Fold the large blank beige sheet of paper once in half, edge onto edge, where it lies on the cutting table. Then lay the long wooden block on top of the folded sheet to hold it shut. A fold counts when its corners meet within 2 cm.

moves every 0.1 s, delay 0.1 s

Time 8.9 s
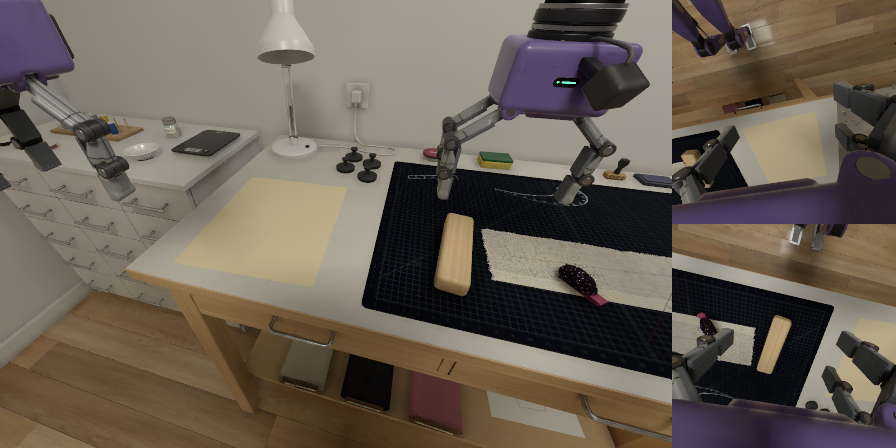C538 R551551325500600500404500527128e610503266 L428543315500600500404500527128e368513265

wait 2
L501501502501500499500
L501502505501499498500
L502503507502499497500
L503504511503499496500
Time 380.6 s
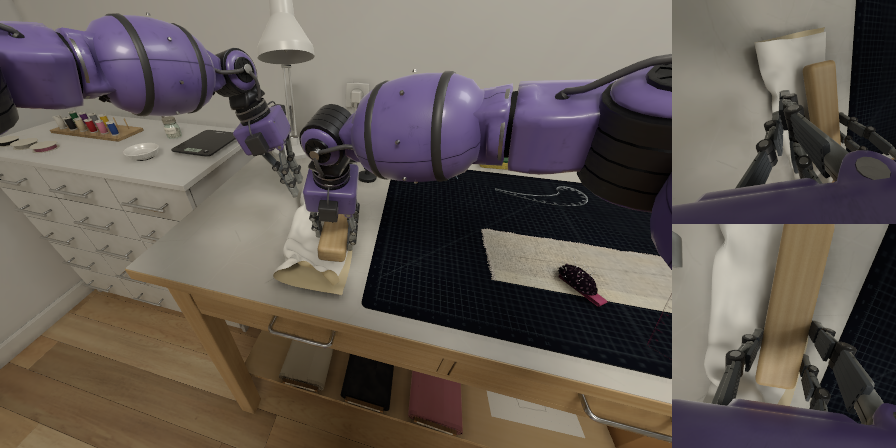C538 R499602366503596526599500487060e565524303 L472586388534594505594467487003e405515314

L488499461495502500500e476493480
L489499460495501501500
L490499460496501501500
L491501460496501501500
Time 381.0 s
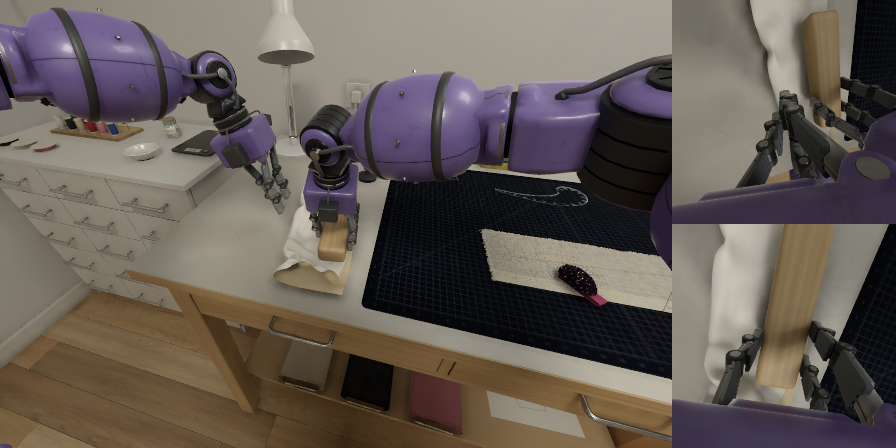C538 R499602366503596526599500487060e564524302 L467586370533594499594467488003e394513305

L493502460496501501500
L494503460497502502500
L494503460497502502500
L494503460497501501500
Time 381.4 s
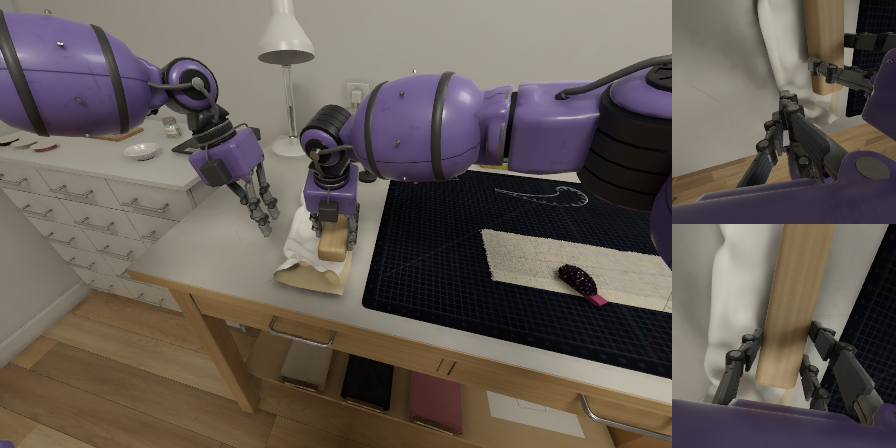C538 R499602366503596526599500487060e565524302 L464587353531595495594469487003e385513296

L494503460497501501500
L496503469497501501500
L498501485
hold
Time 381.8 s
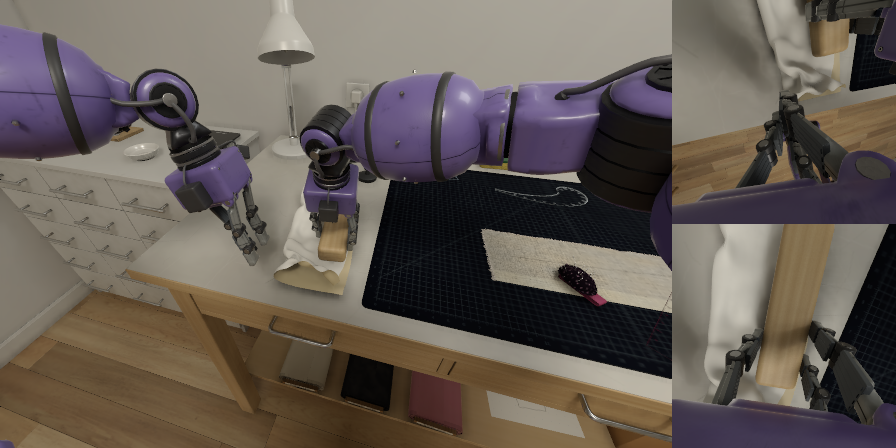C538 R499602366503596527599500487060e565524303 L462588338529595491594470487003e380514290

hold
hold
hold
R500507500 L505503516501499497500
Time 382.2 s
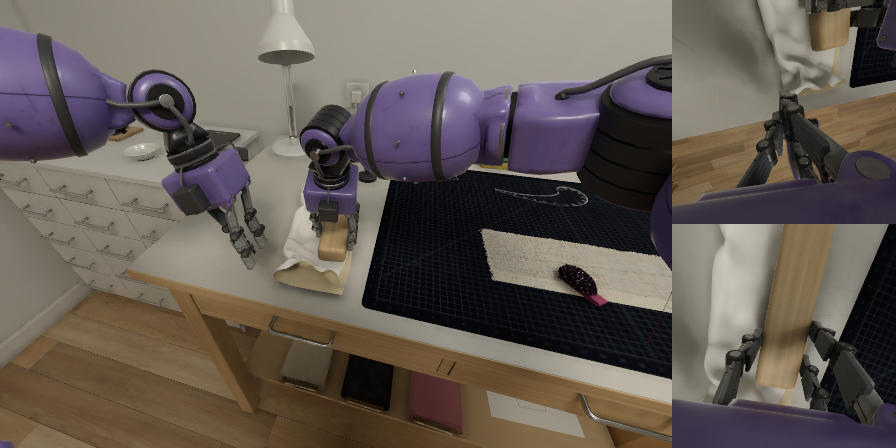C538 R499602366503596526599500487060e565524302 L462588338530595491594469487003e380514290

R500508500 L509505532502499494500e511497514
L510507539502499492500
R501508499 L511506538502499492500
L510508534502499493500
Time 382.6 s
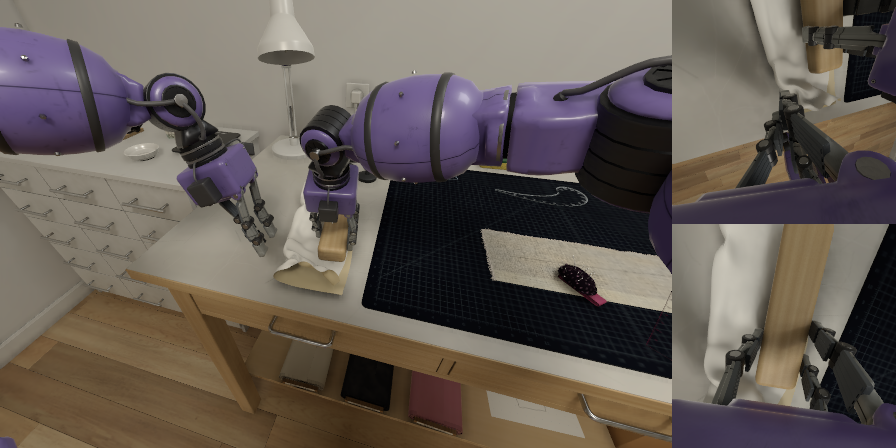C538 R499602366503596527599500487060e564525303 L465590350538592493591461488003e385514297

L509508530502499493500
L508511523501499495500
L507513516501499498500
L507513510
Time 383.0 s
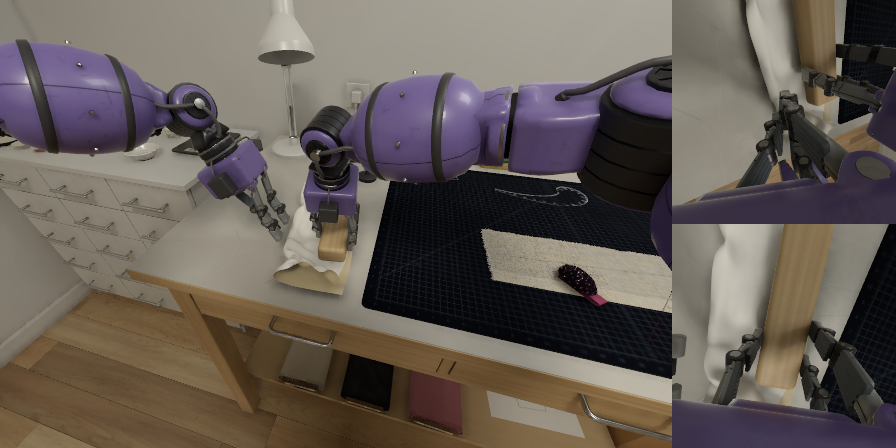C538 R499602366503596527599500487060e565525303 L470594362546589494588454488003e390517303

L506513506
L504512503
L504511502
L503510501
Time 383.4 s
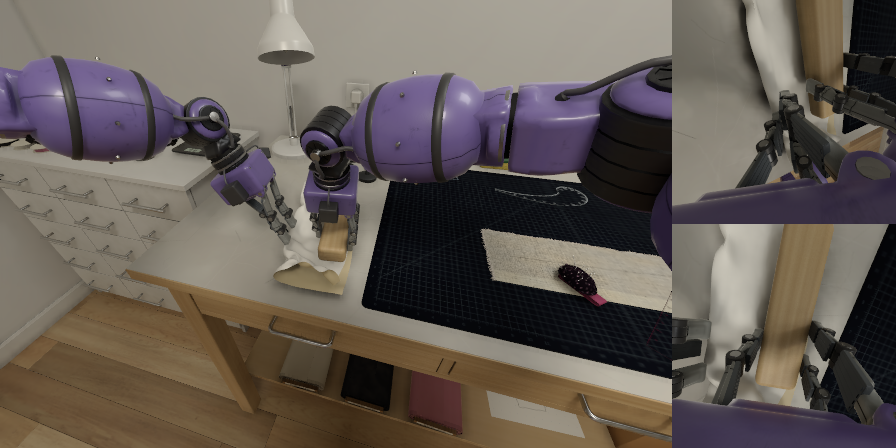C538 R499602366503596527599500487060e565525303 L472599364546589495588454488003e392518306

L503510500
L503510499
R500508500 L504512499
L504512498e503501503
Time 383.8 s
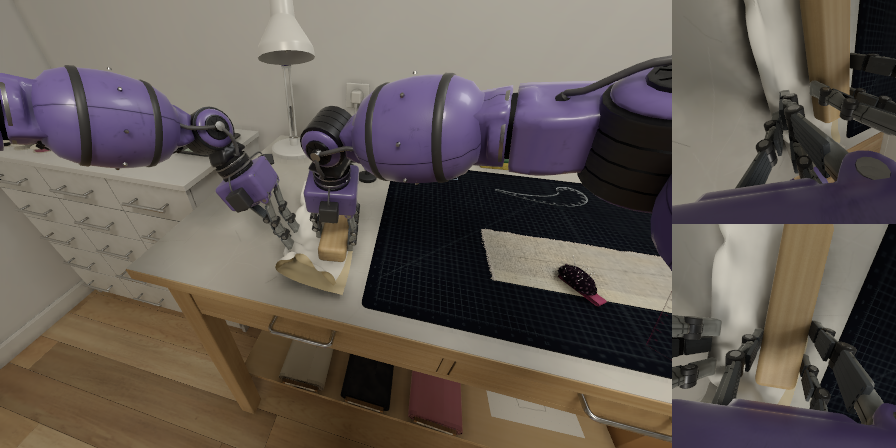C538 R499602366503596527599500487060e565525303 L473603364546589496588454488003e393519307

L504512498e503501503
L504512498e503501503
L504513499
L503513499
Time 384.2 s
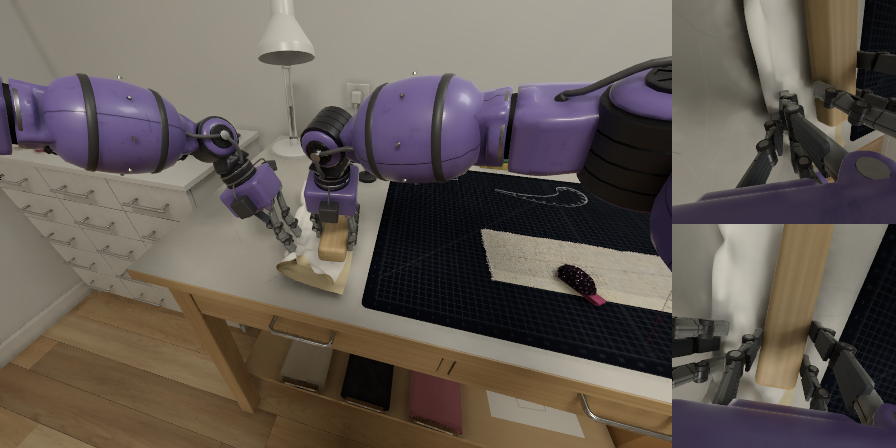C538 R499602366503596527599500487060e565525303 L474606364546589496588454488003e395520308

L503512499
L503513499
hold
hold
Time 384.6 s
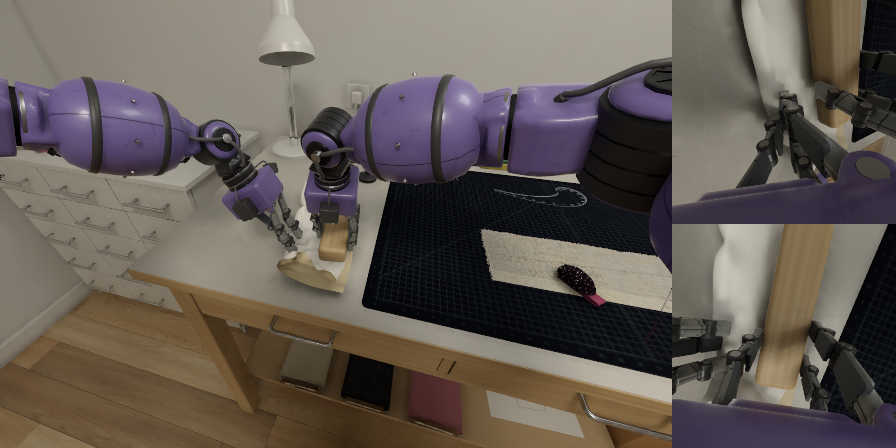C538 R499602366504596527599500487060e565525303 L474606364546589496588454488003e395520309

R500504500
R500500500
R500496500
R501492501
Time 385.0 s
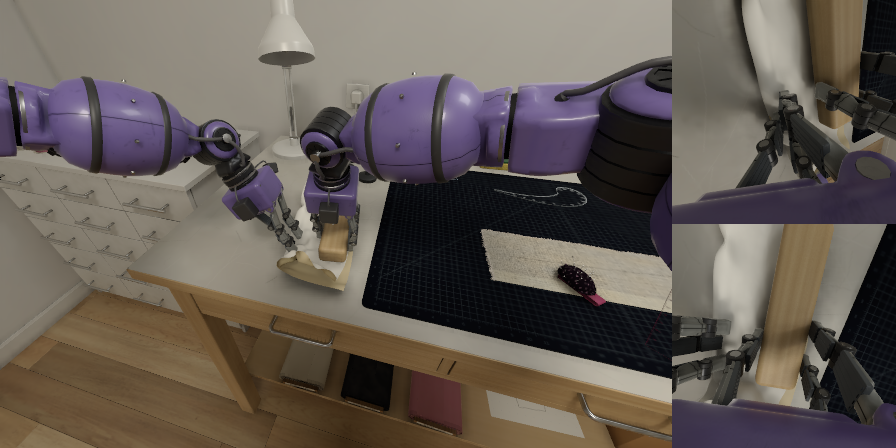C538 R499602366504596527599499487060e565524303 L474606364546589496588454488002e395520308

R501489501
R501488501
R501487500
R501487500
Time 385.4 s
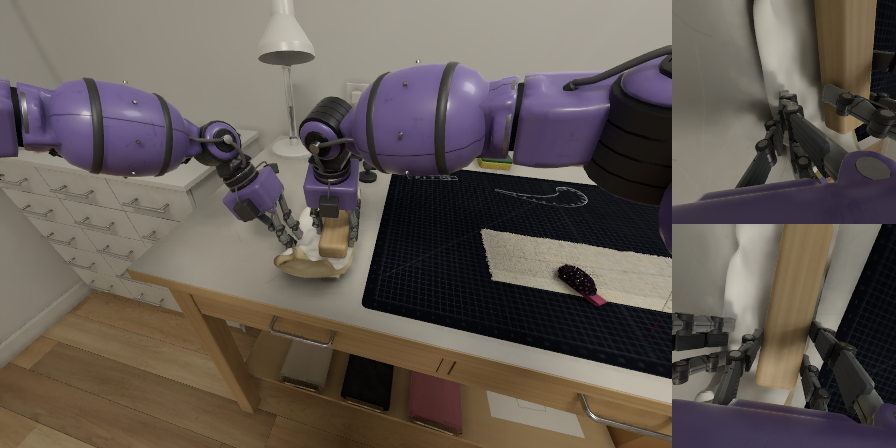C538 R500597365504596527599499487060e565522302 L475607364546589496588454488002e395520308

R501491500
hold
hold
hold
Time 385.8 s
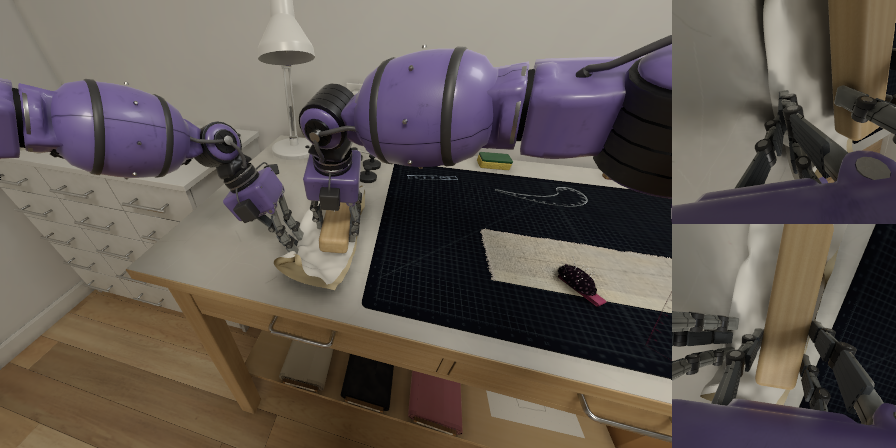C538 R500595365504596527599499487060e566520302 L475607364546589496588454488002e395520308

hold
hold
hold
hold
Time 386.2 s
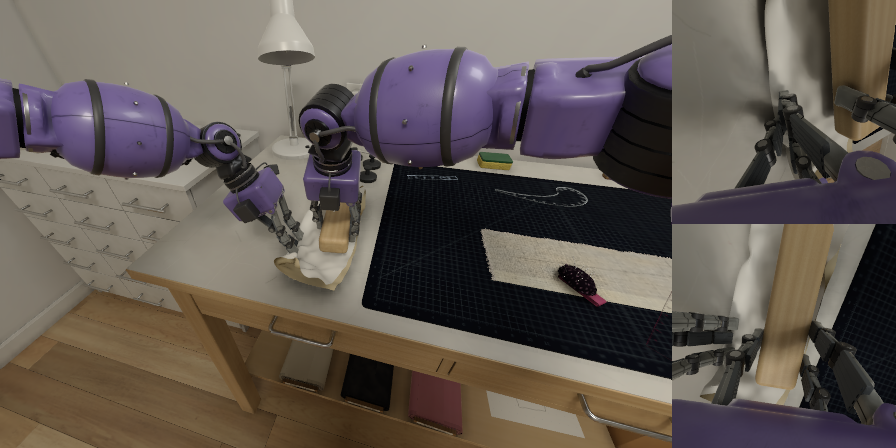C538 R500595365504596527599499487060e566520302 L475607364546589495588454488002e395520308

R501493501497503501500
R501487500493505501500
R500485498492506501500
R499489495494505501500
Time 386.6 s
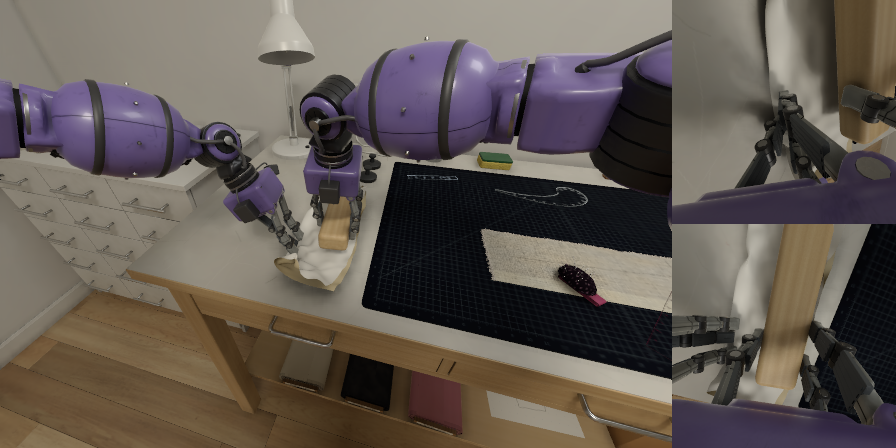C538 R500591365504598519598499482060e563520302 L475608364546589495588454488002e395520308

R498492491495504501500
R497495486496503501500
R496497483497503501500
R496498482497502501500
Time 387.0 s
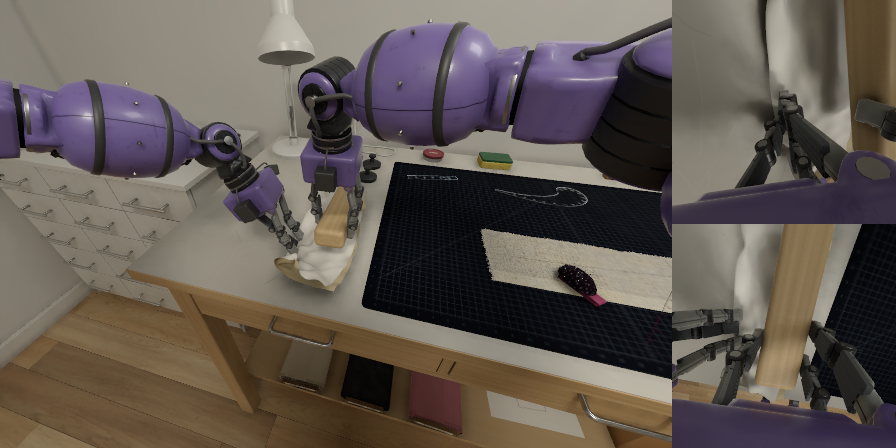C538 R499588359503599511597500476060e564519302 L475608364546589495588454488002e395520308

R496500484498502501500
R497502487499502500500
R498505491499501500500
R499507494
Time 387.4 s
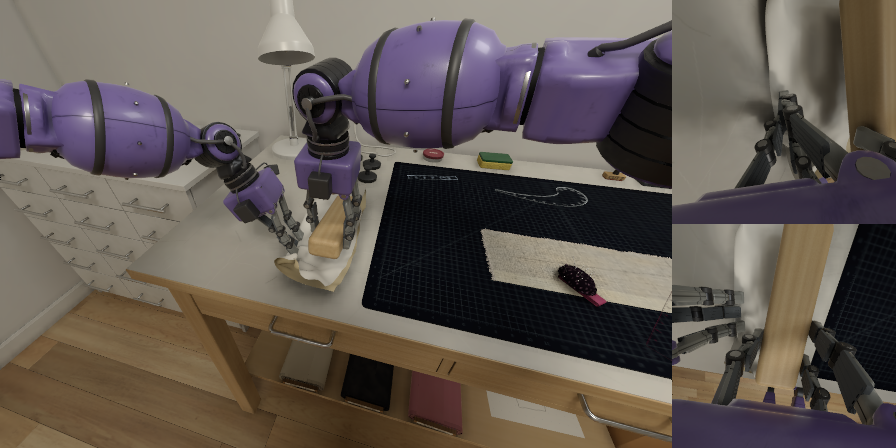C538 R497589353503600508596499473060e565518301 L475608364546589495588453488002e395520309

R500508496
R501508497
R501509498501500499500
R501509498
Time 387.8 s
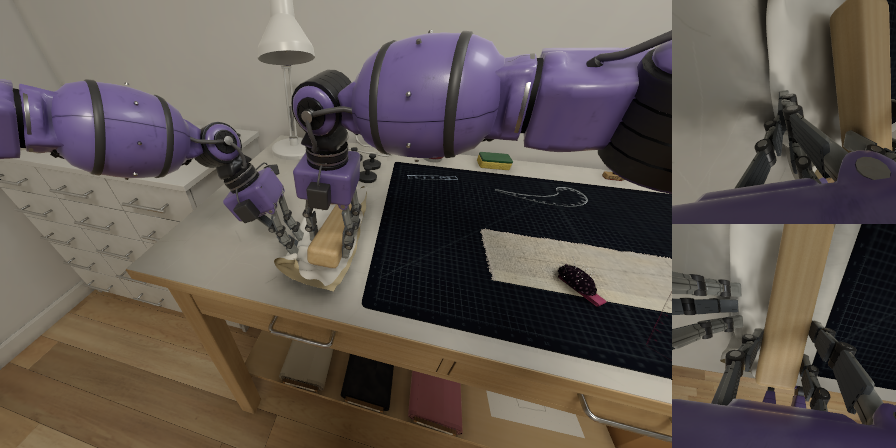C538 R497592351503600508596500474060e566520301 L475608364546589495588453488002e395520308

R501505499501500500500
hold
hold
R500500501
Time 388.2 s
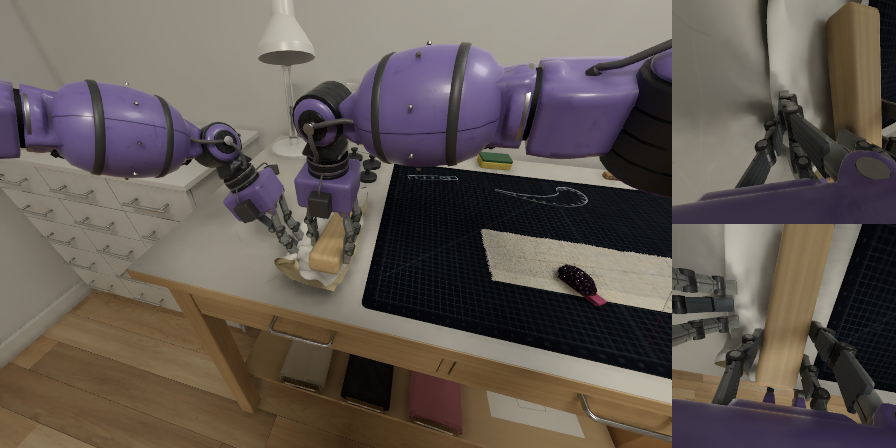C538 R498594350503600509596500474060e567521301 L475608364546589495588454488002e395520309

hold
R500501499501500499500
R500503498502500499500e500496499
R500503497503500500500e501495499
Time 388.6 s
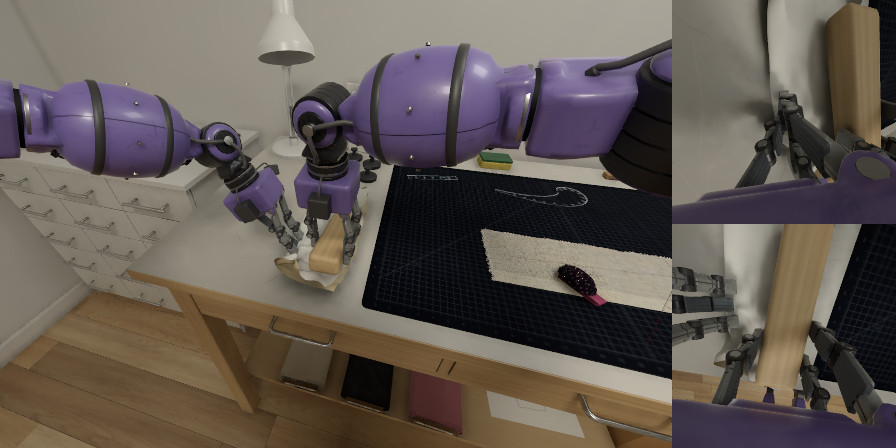C538 R498595350504599510596499473060e567520301 L475607364546589495588453488002e395520308

R501503497502500500500
R501502498502500499500
R501504498502500499500
R500503498503500499500
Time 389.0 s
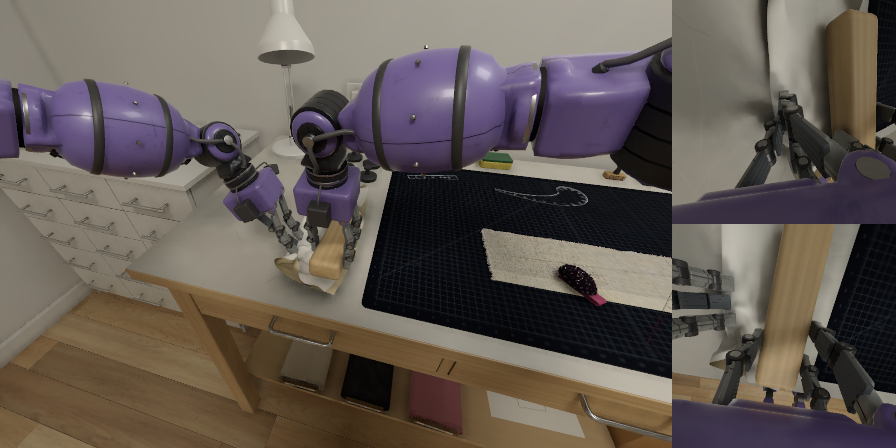C538 R498596348504599514596499473060e568519301 L475607364546589495588453488002e395520308

R500503497503500499500
R500503497503500499500
R500503497502500500500
hold
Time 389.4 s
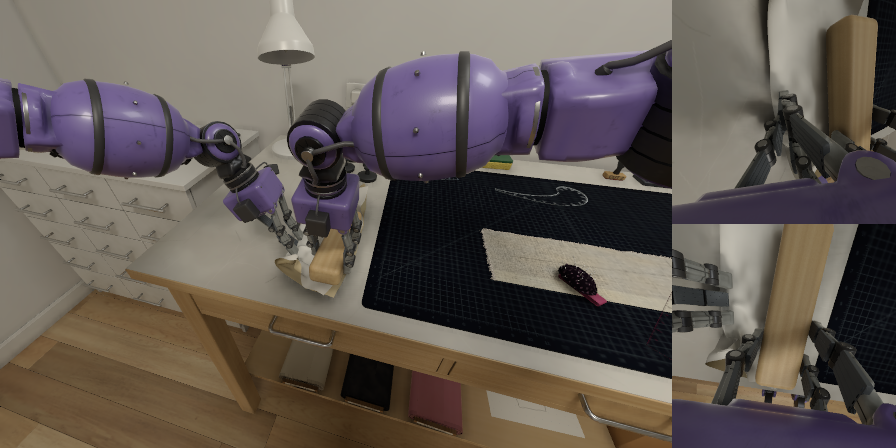C538 R498598347505598518596500473060e569519300 L475607364546589495588453488002e395520308

hold
hold
hold
R500494501504500499500
R499488502508500498500
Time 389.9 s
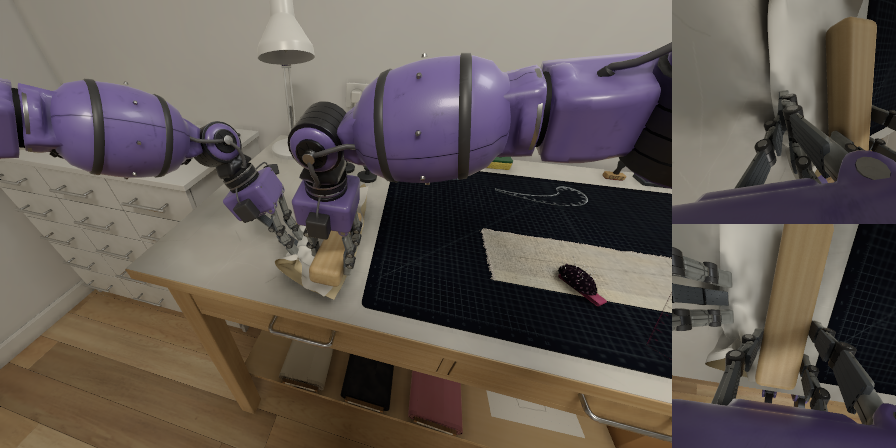C538 R498597346506598519596500473060e569518300 L475607364546589495588453488002e395520308

R500486506508500497500
R501489510507500498500
R503493517506500498500
R505496523505500498500
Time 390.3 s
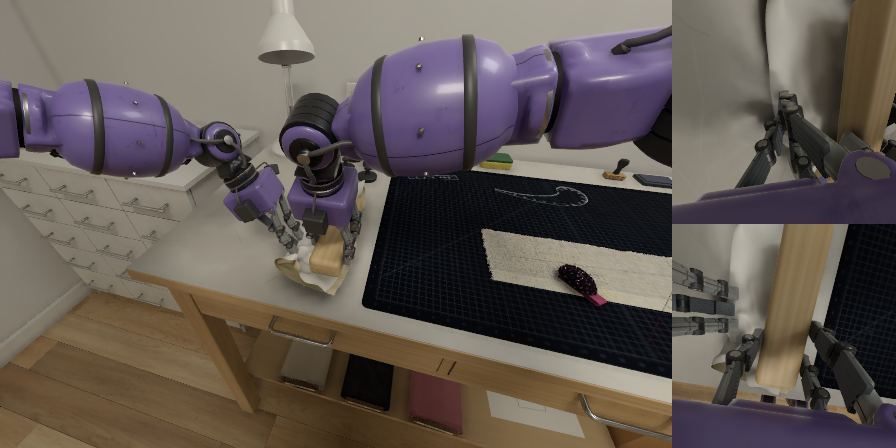C538 R498593351509595530596499473060e568514300 L475607364546589495588453488002e395520308

R505498526504500499500
R505500525503500500500
R505502523
R505504520500500500500
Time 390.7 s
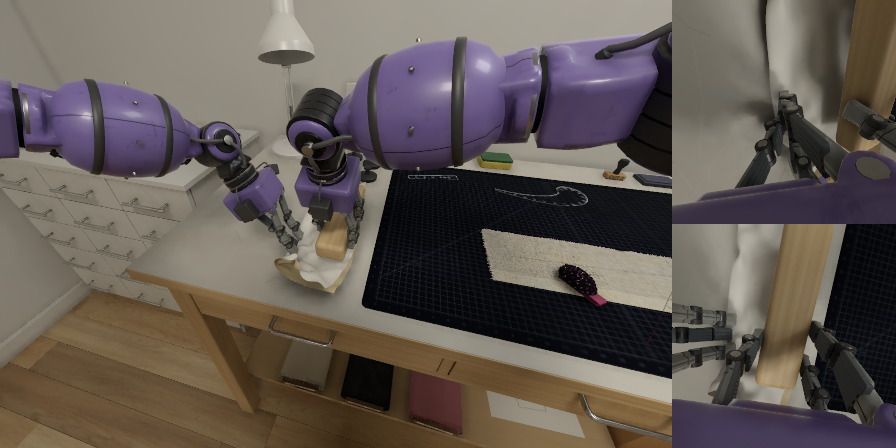C538 R501593361510594533596499473060e566517301 L475607364546589495588454488002e395520308

R505506517499500500500
R505507515499500501500
R505508511499500501500
R504508507498500500500
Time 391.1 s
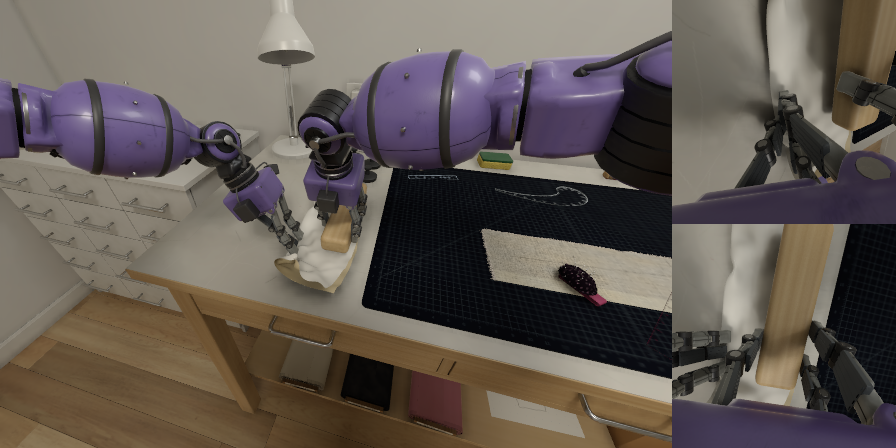C538 R503596367509595530596500473060e565521302 L475607364546589495588454488002e395520308

R503509504498500500500
R503509502499500500500
R502508501499500501500
R502507500
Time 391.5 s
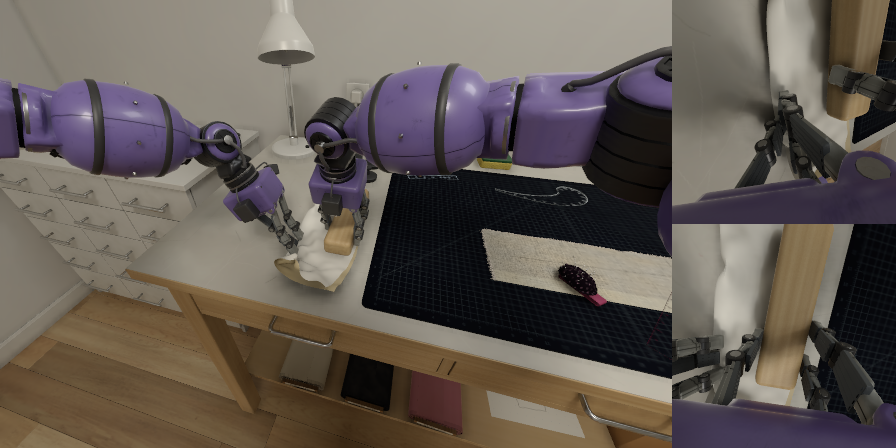C538 R504600368508596527596500473060e565523302 L475607364546589495588454488002e395520308

R501506500499500500500
R501506500
R501506501
R501507500e499499500
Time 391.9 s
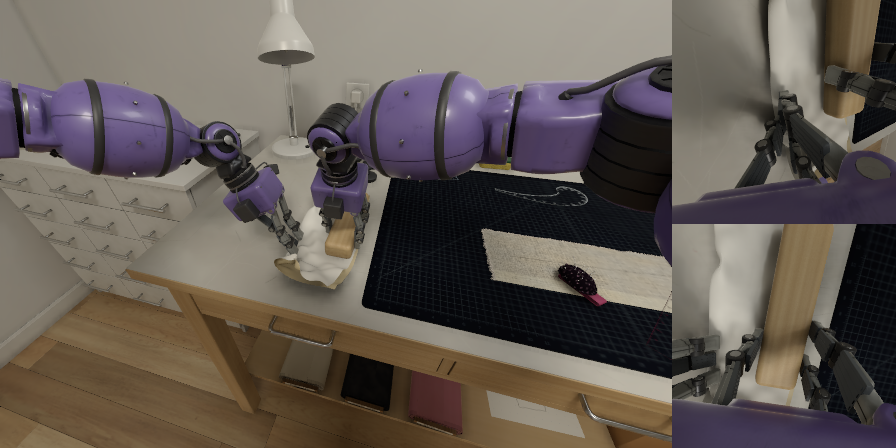C538 R504602368507596527596500473060e565525303 L475607364546589495588453488002e395520309

hold
hold
hold
hold
hold
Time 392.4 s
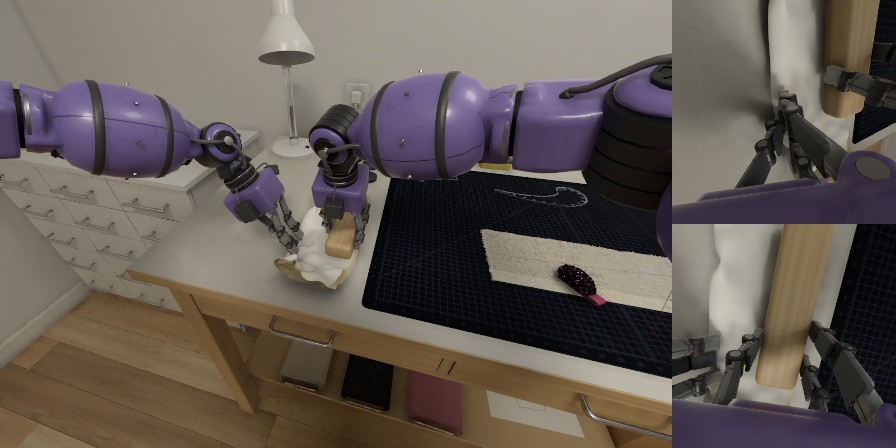C538 R504602369507596526596500473060e565524303 L475608364546589496588454488002e395520309

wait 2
L499503499500501500500
L498498500500502500500
L498493501500502501500
L497489501500502501500
L496485501500502501500
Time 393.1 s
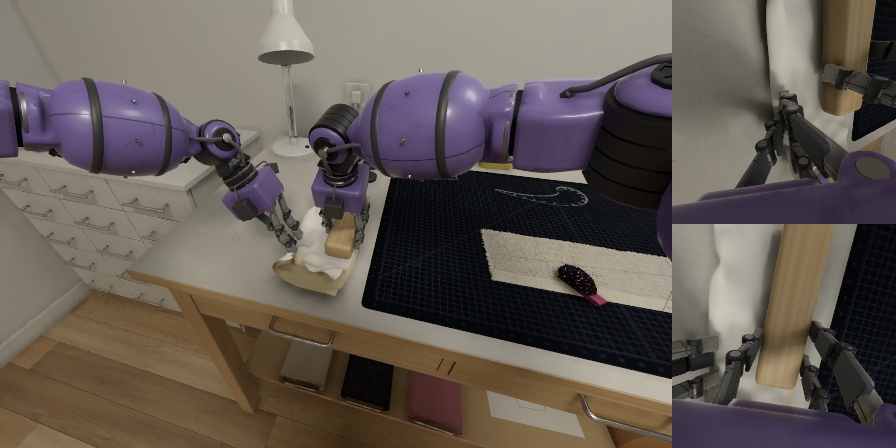C538 R504602368507596526596500473060e565524302 L474605364546589494588454486003e394520308

L496482500500502502500
L497478498501502503500
L497477496501502504500
L495478491500503504500
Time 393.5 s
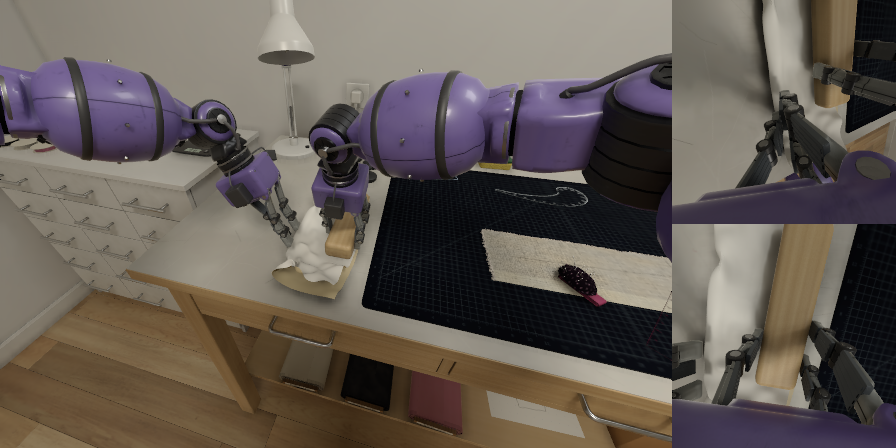C538 R504602368507596526596500473060e565524302 L473597363543590494589457483003e393516305

L494482486499503504500
L493487479499503504500
L491492473499503505500e490494487
L490495468498504505500e488495485
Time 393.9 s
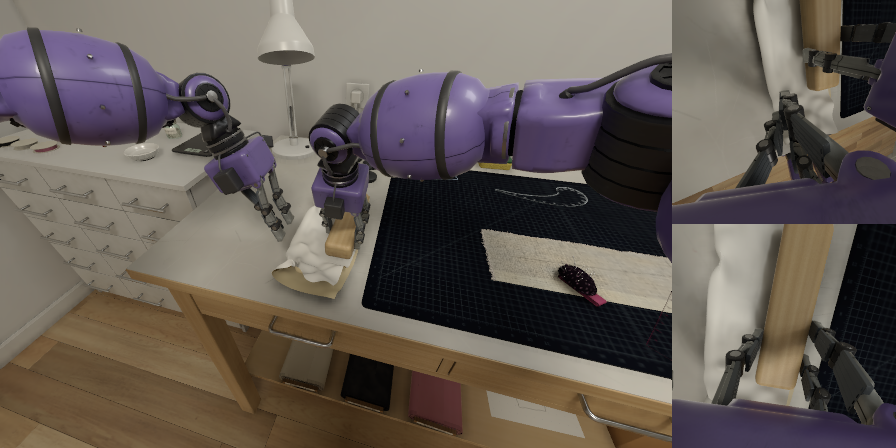C538 R504602368507596526596500473060e565524302 L470589355537593492590463479003e389514300

L490496466498504505500e488497485
L490497466497504505500e488498485
L491497468497504504500e490499487
L494498481
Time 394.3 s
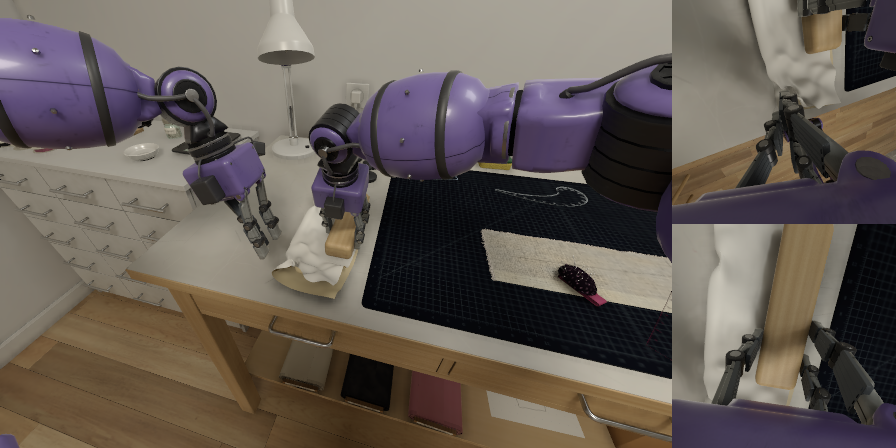C538 R504602368507596526596500473060e565524302 L465587340529595488592469475003e384513294

L498500495499501501500
hold
hold
hold
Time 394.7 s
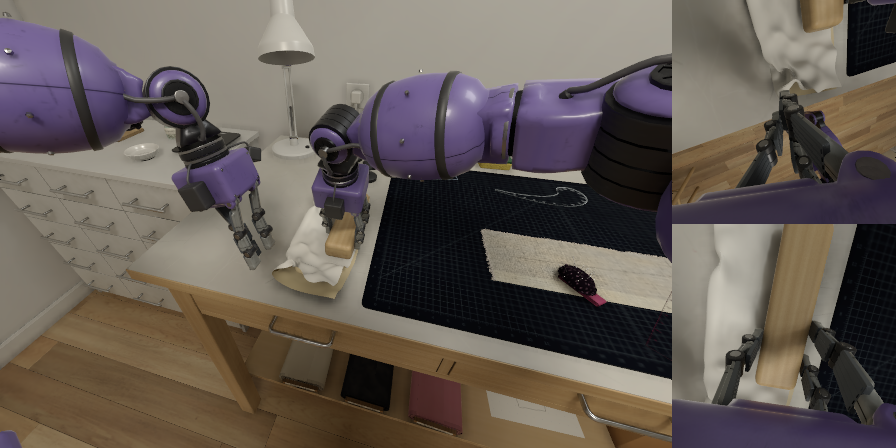C538 R504602368507596526596500473060e565524302 L464587337527595487592470474003e383513293

L500500500
hold
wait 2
R500507500 L506504507501499498500
R500508500 L512508514502499495500
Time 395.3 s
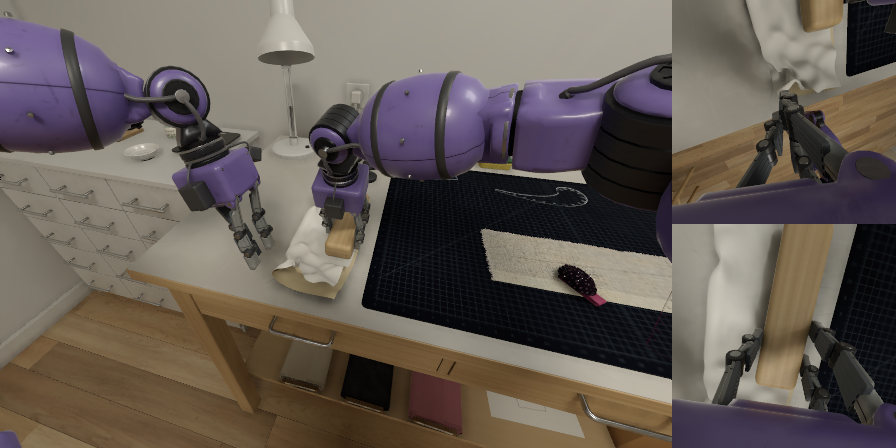C538 R504602368507596526596500473060e565524302 L465587337528595487592470474003e384513294

L514510518502499494500
L513510518502499494500
L511510514501499495500
L509511510501499496500
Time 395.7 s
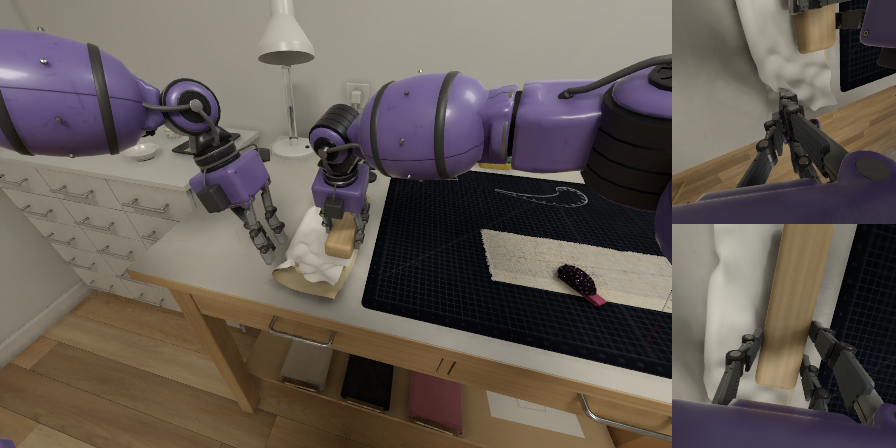C538 R504602369507596526596500473060e565524302 L471591344536593489589463475003e387514298

L506512506
L503512502
L500512500
L499511498
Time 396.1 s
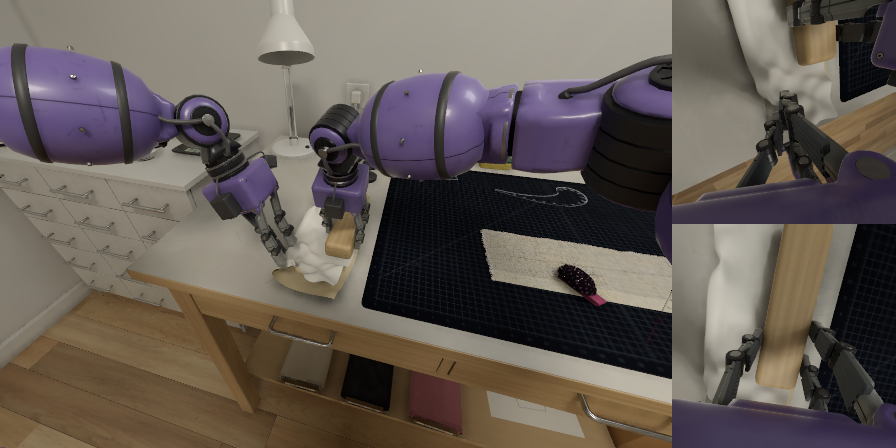C538 R504602369507596526596500473060e565524302 L473596346538592490588461475003e388515300

L499510498
L499509498
L499509498500500499500
L499508497
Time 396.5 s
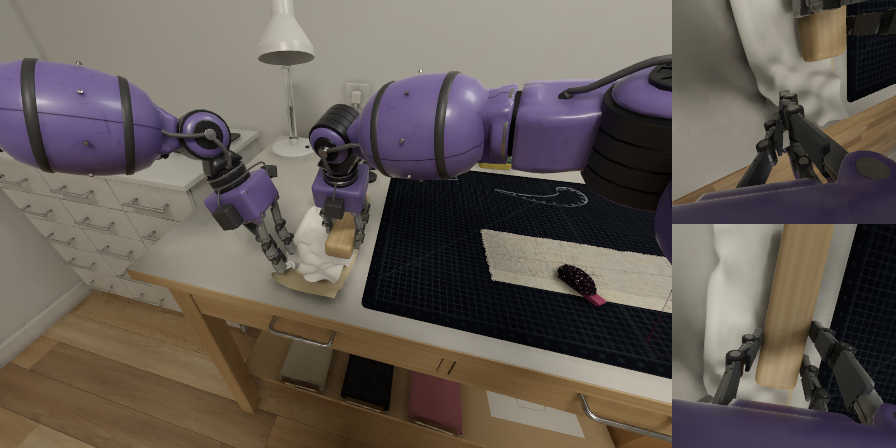C538 R504602369507596526596500473060e565524302 L473600345538592490588461475003e387516300

L498508497
L498507498
L499505500
hold
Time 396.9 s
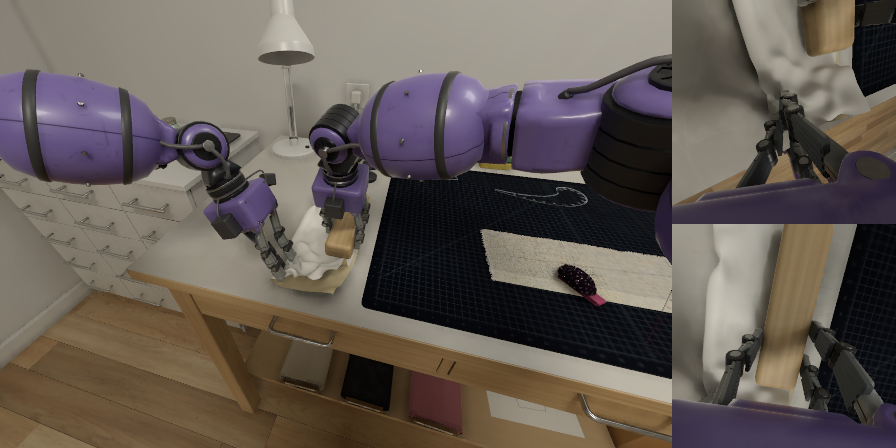C538 R504602369507596526596500473060e565524302 L472603343539592491588460475003e387517300

hold
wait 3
L499504500
R500508499 L499507500
L499508500
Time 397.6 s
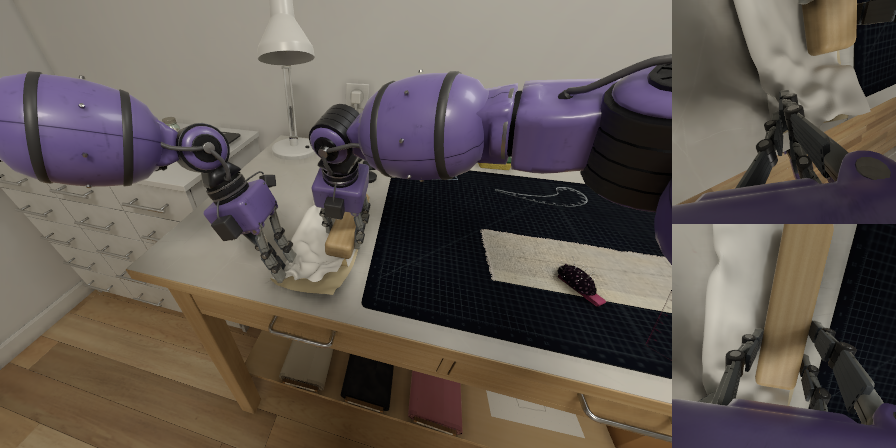C538 R504602369507596526596500473060e565524303 L472604343539592491588460475003e387517300

L499508500
R500504499 L498508499
R500500499 L498509499e502497501
R499496500 Le503497502
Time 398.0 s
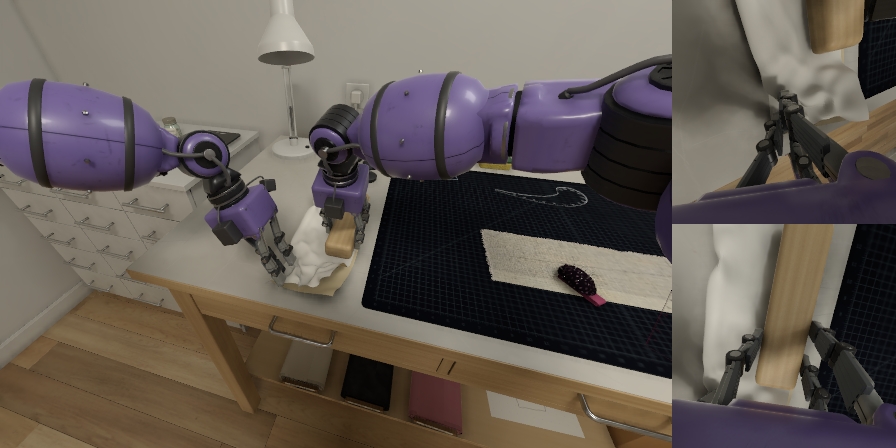C538 R504602368507596526596500473060e565524302 L472606343539591491588460475003e387517300

R499492500
R499488501
R499486500 L500506499
R498485500
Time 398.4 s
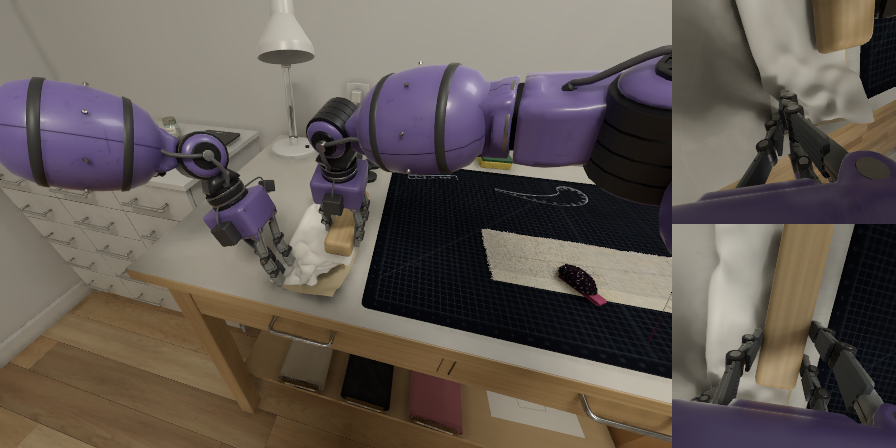C538 R504598368508596526596499473060e565522302 L471606343539591491588460475003e387517300

R498486500
R499491500
hold
hold
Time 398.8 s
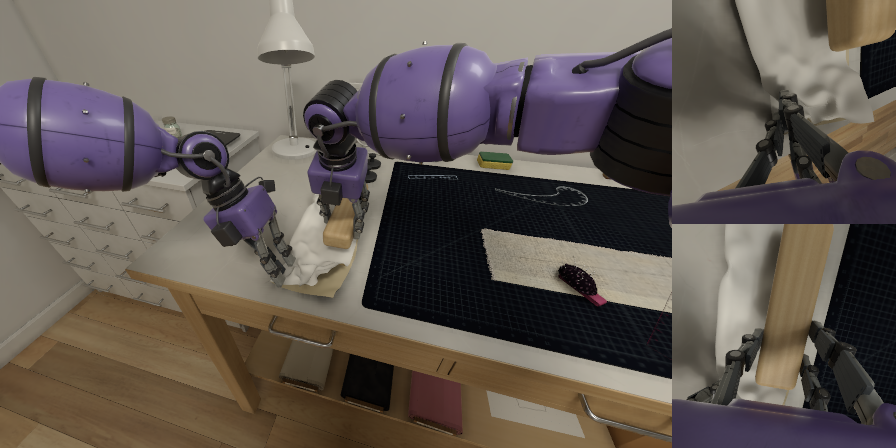C538 R503594368508596526596499473060e565520302 L471606343539591491588460475003e387517300

hold
R500495500495500501500
R498490498490500503500
R497489496489500503500
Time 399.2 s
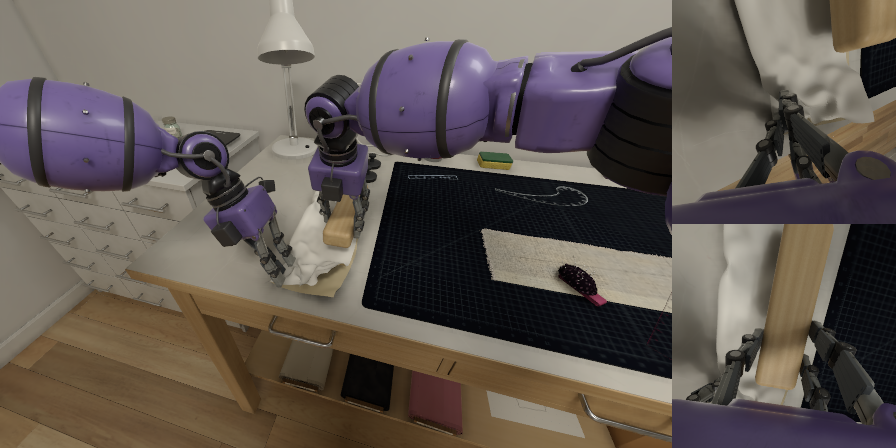C538 R503592367505598518596500473060e563520302 L471606343539592491588460475003e387517300

R497492494491500502500
R497496492494500502500
R498499491497500501500
R498502489
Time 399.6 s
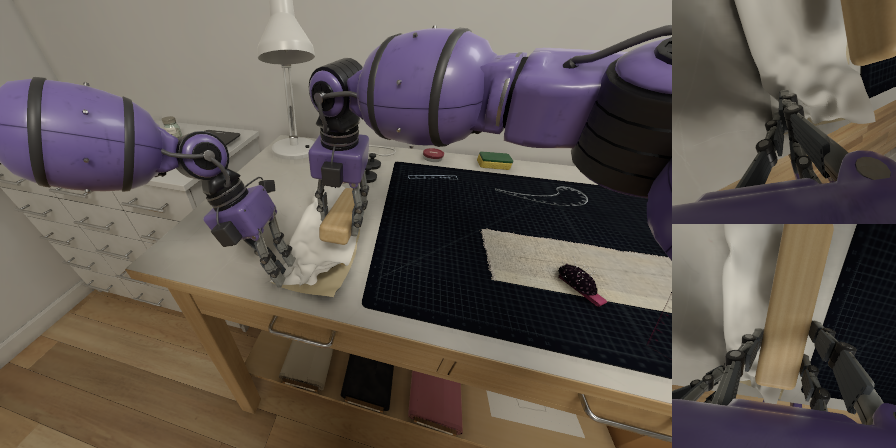C538 R502590364503600507596500473060e562521302 L471606343539592491588460475003e387517300

R497503488
R497504488
R497504488
R498504490
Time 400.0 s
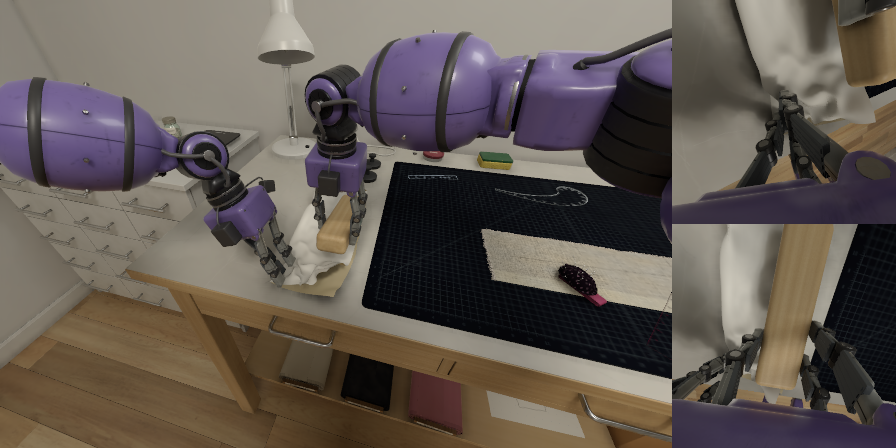C538 R501592358503600508596499473060e565521302 L471606343539592491588460475003e387517300

R499504492501500500500
R499504493502500500500
R499504494502500499500
R499504495502500499500
